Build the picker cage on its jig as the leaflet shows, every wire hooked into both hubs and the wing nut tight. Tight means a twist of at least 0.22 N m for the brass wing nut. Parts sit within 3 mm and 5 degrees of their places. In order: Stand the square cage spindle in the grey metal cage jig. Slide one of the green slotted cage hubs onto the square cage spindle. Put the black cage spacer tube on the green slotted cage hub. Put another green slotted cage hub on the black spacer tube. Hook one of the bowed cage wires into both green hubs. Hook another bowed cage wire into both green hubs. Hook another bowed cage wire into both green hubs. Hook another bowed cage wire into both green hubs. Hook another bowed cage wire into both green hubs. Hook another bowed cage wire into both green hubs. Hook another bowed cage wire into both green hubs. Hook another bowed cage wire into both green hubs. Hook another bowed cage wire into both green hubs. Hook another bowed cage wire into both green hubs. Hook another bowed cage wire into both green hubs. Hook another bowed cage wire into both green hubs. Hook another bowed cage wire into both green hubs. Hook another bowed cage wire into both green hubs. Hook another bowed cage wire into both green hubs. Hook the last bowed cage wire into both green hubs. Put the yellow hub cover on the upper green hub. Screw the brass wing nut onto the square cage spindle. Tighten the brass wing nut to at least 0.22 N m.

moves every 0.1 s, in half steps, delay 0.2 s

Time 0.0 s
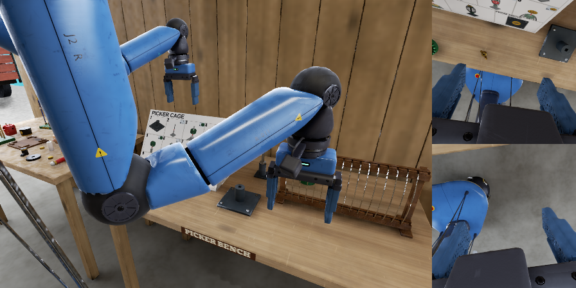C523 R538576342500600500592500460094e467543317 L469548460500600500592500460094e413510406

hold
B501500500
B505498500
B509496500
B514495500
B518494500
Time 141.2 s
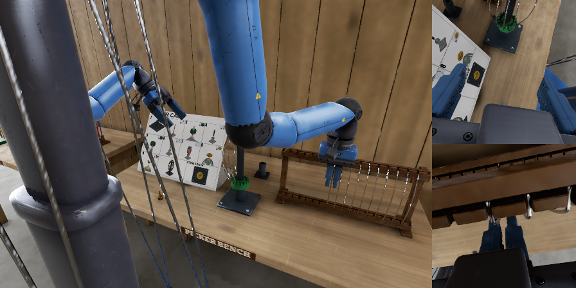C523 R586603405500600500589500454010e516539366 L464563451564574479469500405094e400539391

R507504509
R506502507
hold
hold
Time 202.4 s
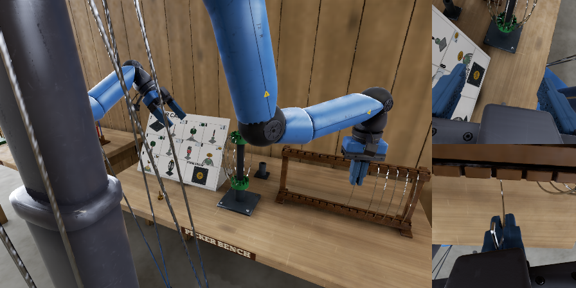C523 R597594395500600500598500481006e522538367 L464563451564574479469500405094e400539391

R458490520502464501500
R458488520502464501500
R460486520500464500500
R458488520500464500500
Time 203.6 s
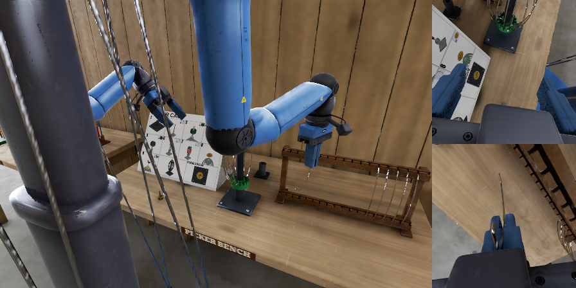C523 R569586408500600500579500561006e506540361 L464563451564574479469500405094e400539391

R462492526500464500500
R462490526500464500500
R462490526501464503500
R464490525501464503500
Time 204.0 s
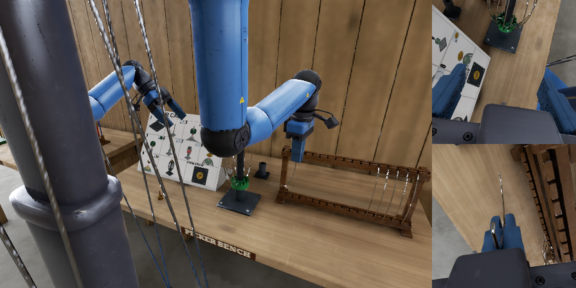C523 R560585414501600500559500581006e503540359 L464563451564574479469500405094e400539391

R464492525500464500500
R465494527500464500500
R468492530502464501500
R480494535502464501500
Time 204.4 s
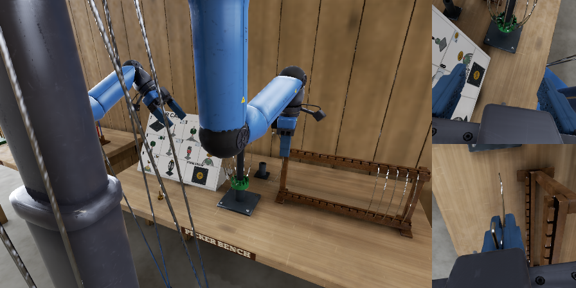C523 R551583420500600500534500594006e503540359 L464563451564574479469500405094e400539391

R493496540500464500500
R500498543499466502500
R502498544500464500500
R500500543500464500500
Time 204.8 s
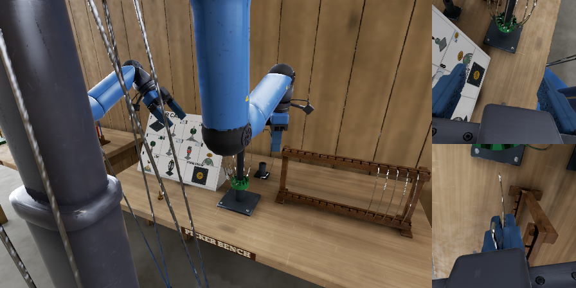C523 R547582428500600500506500600006e505540362 L464563451564574479469500405094e400539391

R496500543500466500500
R484500535502470501500
R465500518502478501500
R454502501500488500500
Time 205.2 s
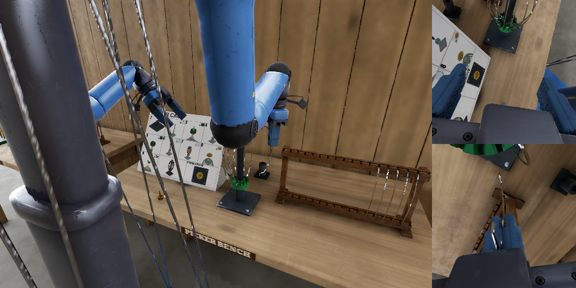C523 R547582438500600499479501598006e509540369 L464563451564574479469500405094e400539391

R458502492
R466502488
R472502489
R483500495
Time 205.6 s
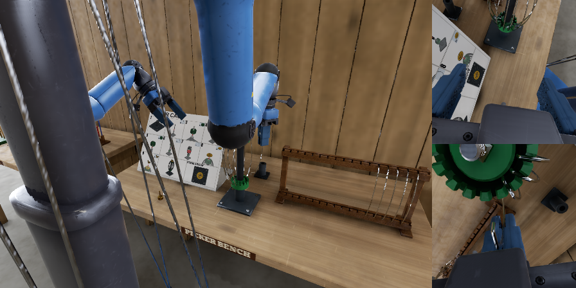C523 R538582439500600500468500595006e507540368 L464563451564574479469500405094e400539391

R492500499
hold
hold
hold
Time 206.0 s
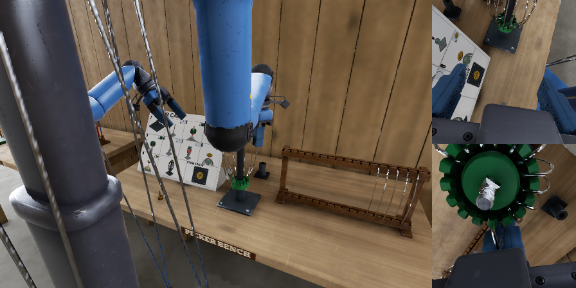C523 R534582438500600500469500595006e506540365 L464563451564574479469500405094e400539391

R500504500
R502508501
R501510503
R499510502
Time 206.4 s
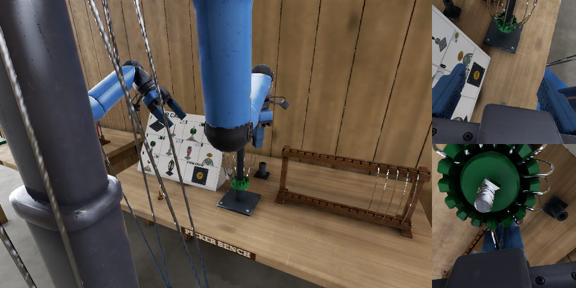C523 R534583438500600500469500595006e506540365 L464563451564574479469500405094e400539391

R500510500
R500510500
R500510500
R498508499
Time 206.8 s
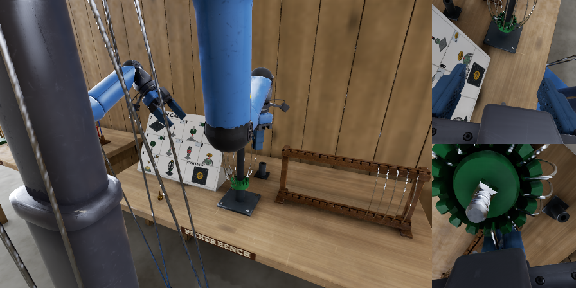C523 R534585438500600500469500595006e506540365 L464563451564574479469500405094e400539391

R498508499
R500508500
R500506500
R500504500
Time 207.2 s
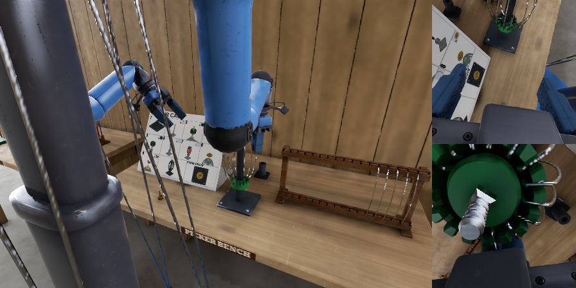C523 R534588438500600500469500595006e505540364 L464563451564574479469500405094e400539391

R500502500
hold
hold
R500502500500500500514
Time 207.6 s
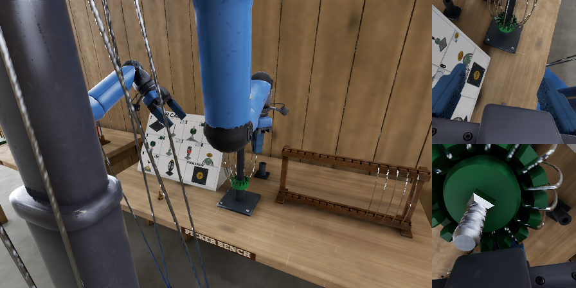C523 R534588438500600500469500595006e505540364 L464563451564574479469500405094e400539391

R500502500500500500504
hold
hold
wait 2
R506496502
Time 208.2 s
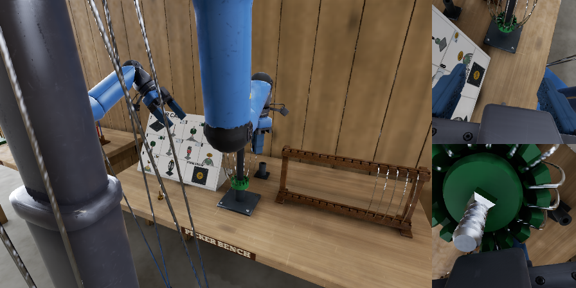C523 R534589438500600500469500595009e505540364 L464563451564574479469500405094e400539391

R516492504
R523490507
R525490508
R527490509
R529488507
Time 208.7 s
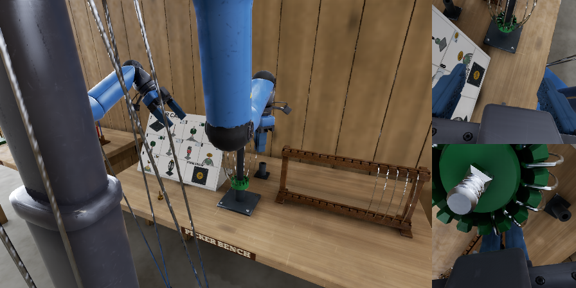C523 R537587439500600500469500595009e506540366 L464563451564574479469500405094e400539391

R527490498500506500500
R521492480500518500500
R516494465501526498500
R510498454501532498500
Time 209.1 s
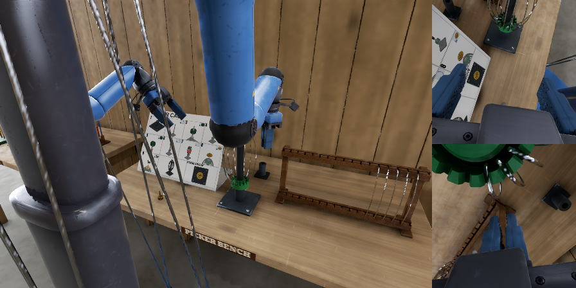C523 R543585440500600500470500596009e508540369 L464563451564574479469500405094e400539391

R505502450500534500500
R499502448500536500500
R499500450500536500500
R499498454500536500500
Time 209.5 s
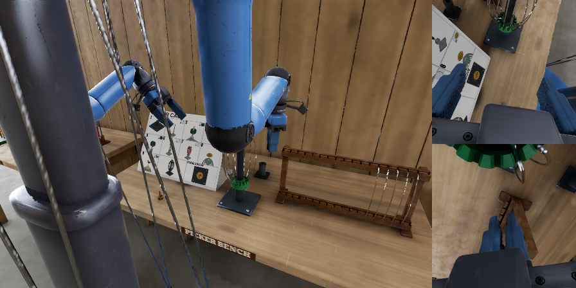C523 R545585431500600500493500600009e506540363 L464563451564574479469500405094e400539391

R510500459498536499500
R525506465498536499500
R536508469500536500500
R540506469500536500500
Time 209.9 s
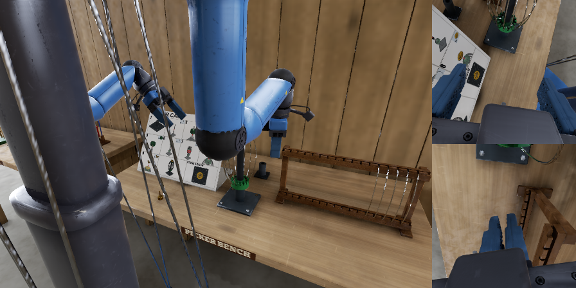C523 R546585420500600500522500598009e501540356 L464563451564574479469500405094e400539391

R544504470500536500500
R545506475500536500500
R543508474498536499500
R543506474498536499500
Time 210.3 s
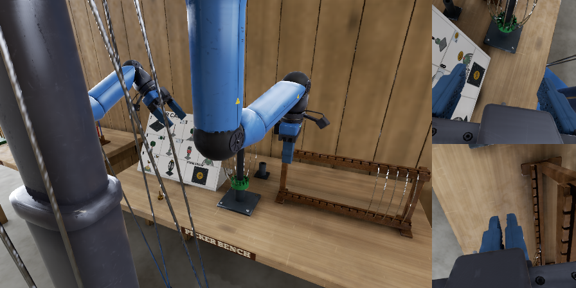C523 R555586414500600501548499588009e500540356 L464563451564574479469500405094e400539391

R543506474500536500500
R543508474500536500500
R545510475498536499500
R544510477498536499500
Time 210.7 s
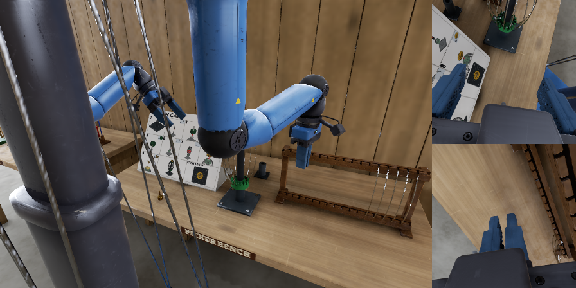C523 R565588408500600501571500571009e502540359 L464563451564574479469500405094e400539391

R543510478500536500500
R545510479500536500500
R545512479498536499500
R544512481499536497500
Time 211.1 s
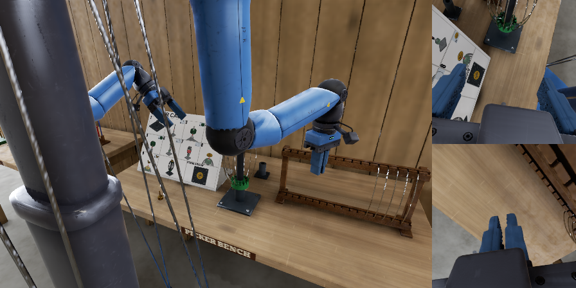C523 R575590403499600500588500548009e507540361 L464563451564574479469500405094e400539391

R544512481501536498500
R547512480500536500500
R547512480500536500500
R549510481500536500500
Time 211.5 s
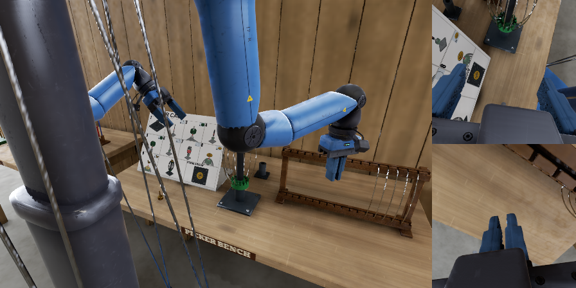C523 R585593398500600500598500522009e513540364 L464563451564574479469500405094e400539391

R549510481498536499500
R548512478498536499500
R546512477500536500500
R545512479501536498500
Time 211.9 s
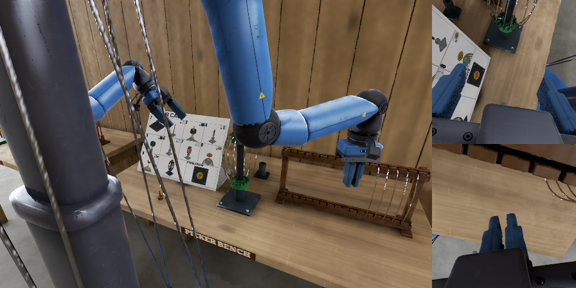C523 R596596394500600500600500493009e521538366 L464563451564574479469500405094e400539391

R542512480501534498500
R539510483500530500500
R533510494500524500500
R526514510498514499500
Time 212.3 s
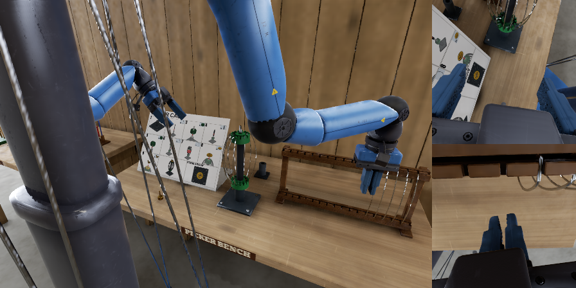C523 R606599389500600501594500466009e529536367 L464563451564574479469500405094e400539391

R518514520498506499500
R513512522
R510508519
R507504516
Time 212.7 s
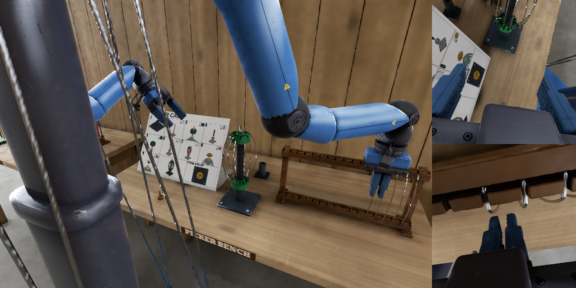C523 R612602390500600500589500455009e535534369 L464563451564574479469500405094e400539391

R506502511
R506504511
R503504510
hold
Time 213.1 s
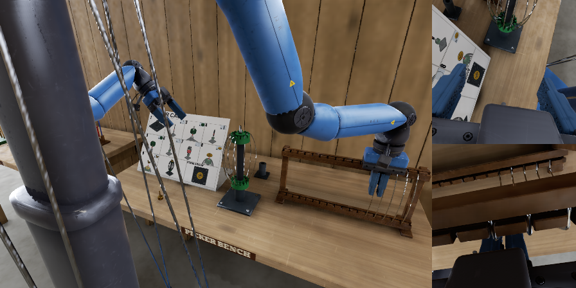C523 R613603394500600500589500455009e538533370 L464563451564574479469500405094e400539391

hold
R500498500
hold
hold
R500500500500500500491
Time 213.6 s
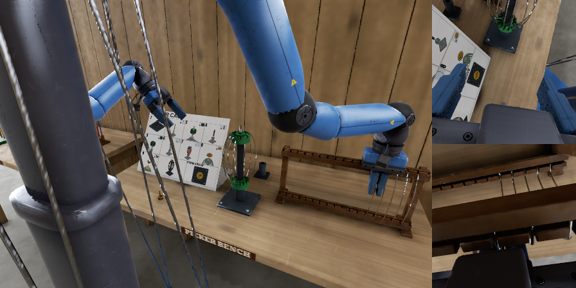C523 R614604395500600500589500455009e539532371 L464563451564574479469500405094e400539391

hold
hold
hold
hold
hold
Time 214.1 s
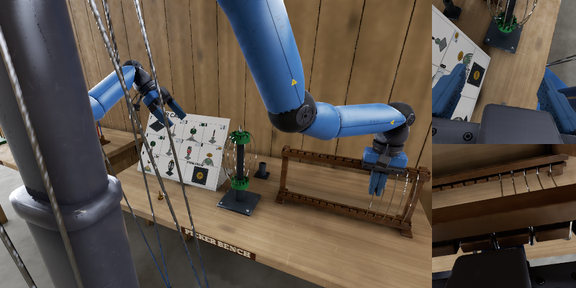C523 R614604395500600500589500455006e539532371 L464563451564574479469500405094e400539391

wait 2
R500498500
R500492500
R498484499
R498480499
R500478500
R500480500
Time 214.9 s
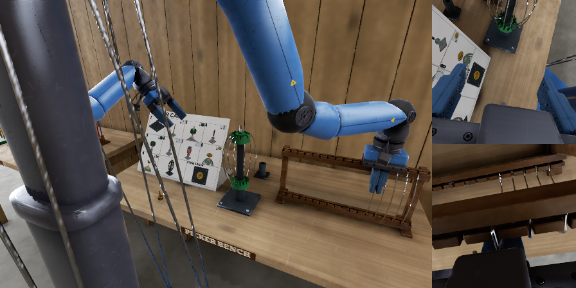C523 R614601395500600500589500455006e539532371 L464563451564574479469500405094e400539391

R501484498
R494488487
R486488475
R474490473500494500500
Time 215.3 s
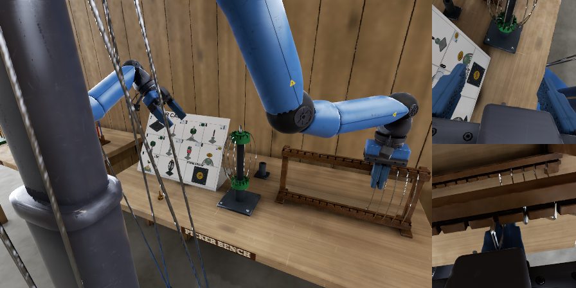C523 R614597395500600500589500455006e538533371 L464563451564574479469500405094e400539391

R467490476500486500500
R459490494500476500500
R455490514500468500500
R454490523500464500500
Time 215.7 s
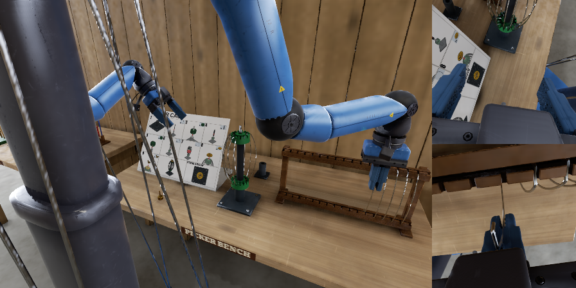C523 R608595389500600500592500462006e532535368 L464563451564574479469500405094e400539391

R454490525500464500500
R452490524499464502500
R452490522499462502500
R452490522502464501500
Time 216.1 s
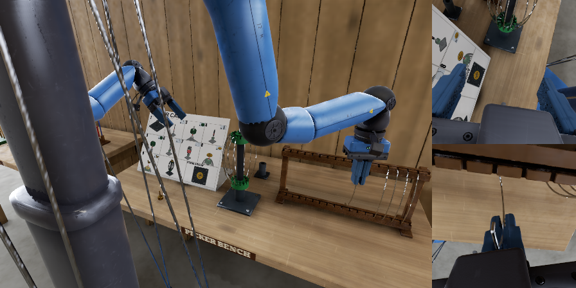C523 R597593394501600500599499488006e523538367 L464563451564574479469500405094e400539391

R452490524502464501500
R454490525500464500500
R452488524500464500500
R452488524499464502500
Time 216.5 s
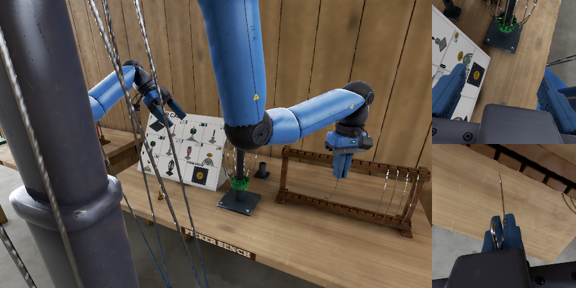C523 R587591400500600500599500517006e516539365 L464563451564574479469500405094e400539391

R454488525499464502500
R452490522502464501500
R454490523502464501500
R454488523500464500500
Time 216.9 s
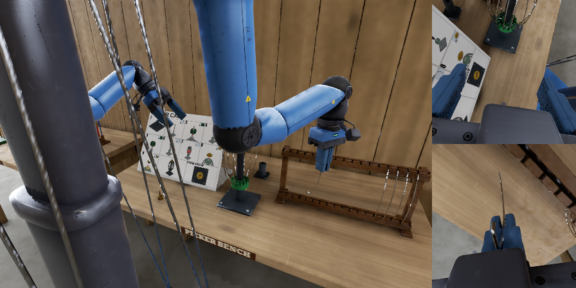C523 R576588405500600500590500544006e510540363 L464563451564574479469500405094e400539391

R455488525500462500500
R455490527501462503500
R456490530501464503500
R456490530500464500500
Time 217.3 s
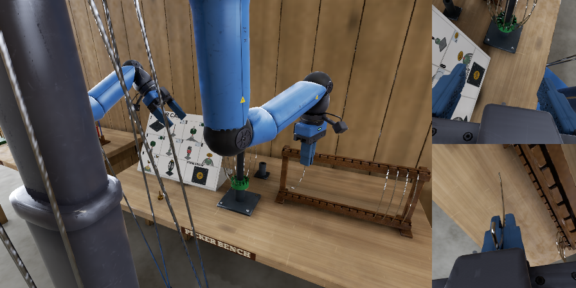C523 R566586410500600500573500568006e505540361 L464563451564574479469500405094e400539391

R456492530500464500500
R456492530500464500500
R458488530502464501500
R458490529502464501500
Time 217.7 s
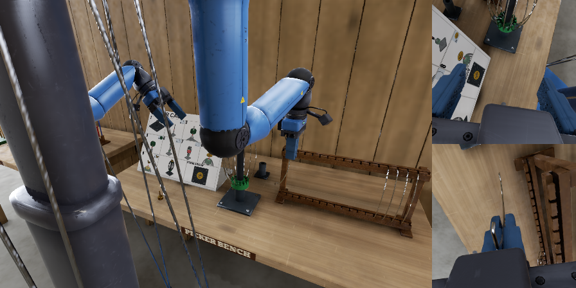C523 R556584417500600500551500586006e503540359 L464563451564574479469500405094e400539391

R462492530500464500500
R474494537499464502500
R486498542499466502500
R480502535502474501500
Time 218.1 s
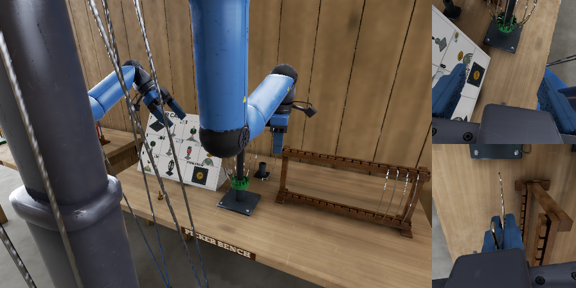C523 R547582424501600500525500597006e503540359 L464563451564574479469500405094e400539391

R465502527502482501500
R460502514
R462502504500498500500
R467502502
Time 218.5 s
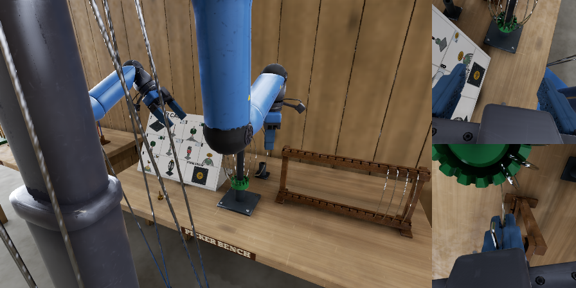C523 R541582431500600500507500600006e505540362 L464564452564574479469500405094e400539391

R476500501
R487500499
hold
hold
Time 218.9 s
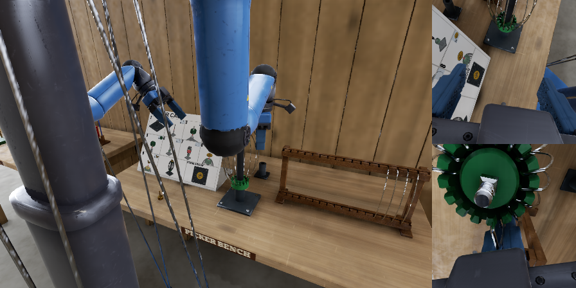C523 R535582432500600500507500600006e504540360 L464563451564574479469500405094e400539391

R500500500
hold
R499504502
R501506503
R503508503
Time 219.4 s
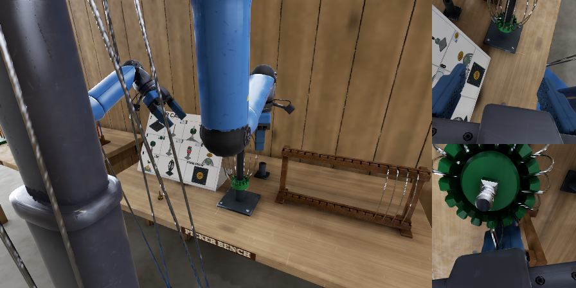C523 R535582432500600500507500600006e504540360 L464563451564574479469500405094e400539391

R504510501
R500510500
R500510500
R500510500
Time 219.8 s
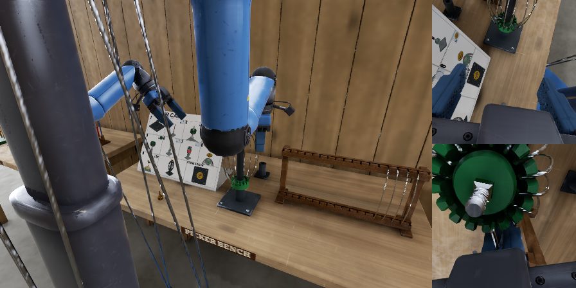C523 R535584432500600500507500600006e504540360 L464563451564574479469500405094e400539391

R500510500
R501510498
R500508500
R498508499
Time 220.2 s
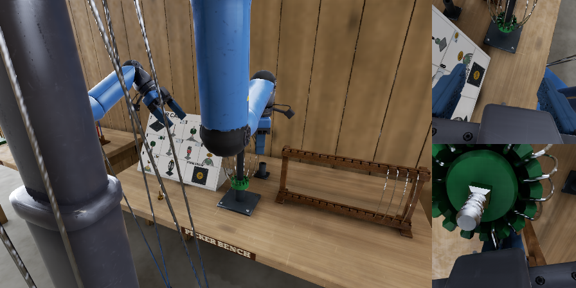C523 R535587432500600500507500600006e504540360 L464563451564574479469500405094e400539391

R498506499
hold
hold
R500502500500500500515
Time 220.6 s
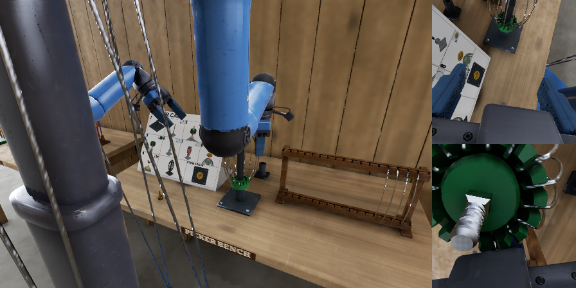C523 R535588432500600500507500600006e503540359 L464563451564574479469500405094e400539391

R500502500500500500504
hold
hold
hold
hold
